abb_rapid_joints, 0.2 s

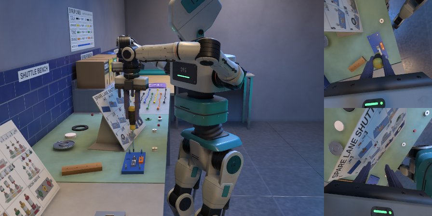R joints 124 44 -101 113 -63 92 -7, 381 -170 249, 0 1 -100, -97 26 0, 54. L joints 118 27 -109 87 -62 84 99, 488 117 220, -2 -5 -100, -70 71 -3, 29. Torso joints 386. Base. Camera 1031 1238 565, -51 -83 -24, -85 52 -1
T_ROB_R: MoveAbsJ [123.5,43.8,-101.4,113.5,-63.2,91.6,-7.2], vmax, fine, tool0;
T_ROB_R: g_MoveTo 54.4;
T_ROB_L: MoveAbsJ [118.1,27.1,-109.2,86.9,-62.3,84.3,99.1], vmax, fine, tool0;
T_ROB_L: g_MoveTo 28.7;
Set_torso [386.4];
Set_base [0.0,0.0,0.0];

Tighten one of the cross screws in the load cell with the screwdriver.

T_ROB_L: MoveAbsJ [119.2,26.1,-112.0,86.8,-62.8,83.6,113.3], vmax, fine, tool0;
T_ROB_L: g_MoveTo 0.0;
